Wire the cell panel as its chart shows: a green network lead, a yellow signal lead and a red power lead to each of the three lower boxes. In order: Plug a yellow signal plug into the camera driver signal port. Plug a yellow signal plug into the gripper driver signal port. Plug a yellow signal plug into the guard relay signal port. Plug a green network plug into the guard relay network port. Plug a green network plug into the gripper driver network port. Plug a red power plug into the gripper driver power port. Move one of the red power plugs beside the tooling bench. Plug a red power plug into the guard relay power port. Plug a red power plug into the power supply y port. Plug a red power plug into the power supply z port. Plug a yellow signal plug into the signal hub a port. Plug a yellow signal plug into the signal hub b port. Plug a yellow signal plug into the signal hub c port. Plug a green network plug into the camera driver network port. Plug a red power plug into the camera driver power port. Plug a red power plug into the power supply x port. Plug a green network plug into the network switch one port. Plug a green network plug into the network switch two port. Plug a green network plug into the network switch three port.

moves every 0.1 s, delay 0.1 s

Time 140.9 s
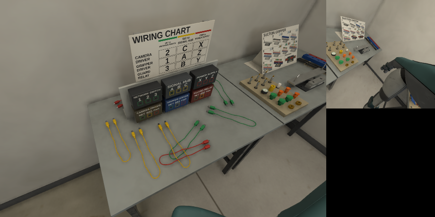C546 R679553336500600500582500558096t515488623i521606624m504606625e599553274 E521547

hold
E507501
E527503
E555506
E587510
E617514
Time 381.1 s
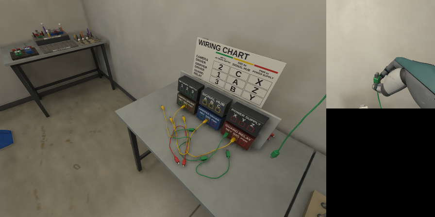C541 R607500327489546588593474525003t518535624i516560625m507545562e552535207 E560541

hold
Rt500516495
hold
hold
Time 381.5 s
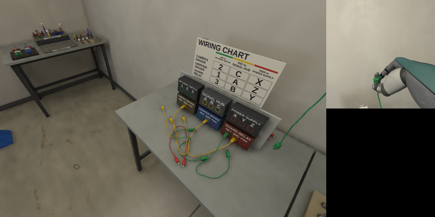C541 R607500327489546588593474525003t517535624i516560625m507545562e552535207 E560541

hold
hold
hold
hold
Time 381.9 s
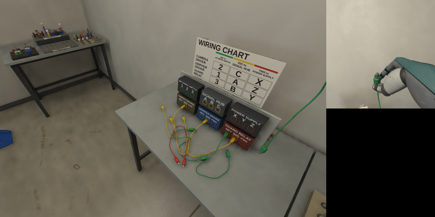C541 R607500327489546588593474525003t517535624i516560625m507545562e552535207 E560541

hold
hold
hold
Rt500516494
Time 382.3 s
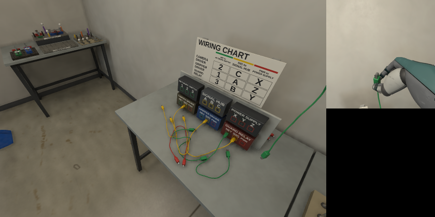C541 R607500327489546588593474525003t517535624i516560625m507545562e552535207 E560541

hold
hold
hold
hold
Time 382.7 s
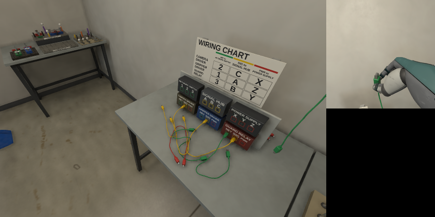C541 R607500327489546588593474525003t516535624i516560625m507545562e552535207 E560541

hold
hold
hold
hold
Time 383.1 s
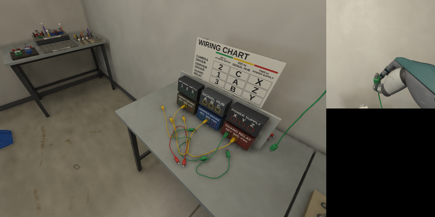C541 R607500327489546588593474525003t515535624i516560625m507545562e552535207 E560541

hold
hold
hold
hold
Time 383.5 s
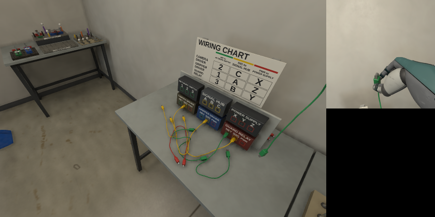C541 R607500327489546588593474525003t515535624i516560625m507545562e552535207 E560541

hold
hold
hold
hold
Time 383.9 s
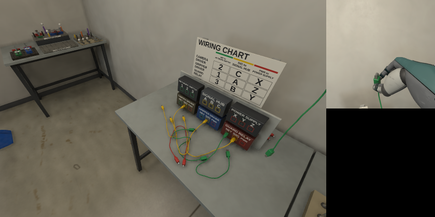C541 R607500327489546588593474525003t515535624i516560625m507545562e552535207 E560541

hold
hold
hold
hold
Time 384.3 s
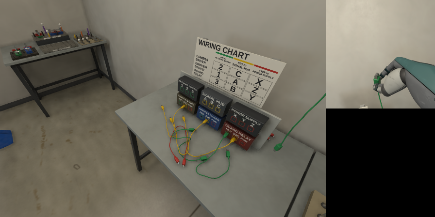C541 R607500327489546588593474525003t515535624i516560625m507545562e552535207 E560541

hold
hold
hold
hold
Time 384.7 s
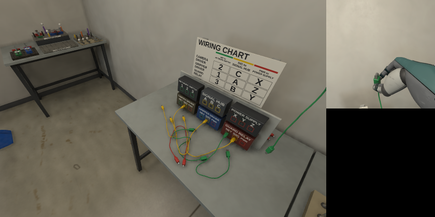C541 R607500327489546588593474525003t515535624i516560625m507545562e552535207 E560541

hold
hold
hold
hold
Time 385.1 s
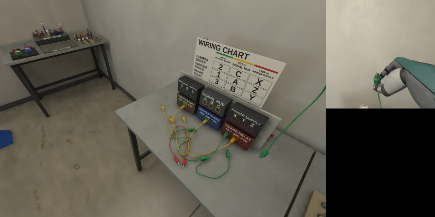C541 R607500327489546588593474525003t515535624i516560625m507545562e552535207 E560541

hold
hold
hold
hold
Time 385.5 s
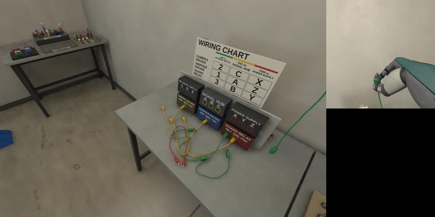C541 R607500327489546588593474525003t515535624i516560625m507545562e552535207 E560541

hold
hold
hold
hold
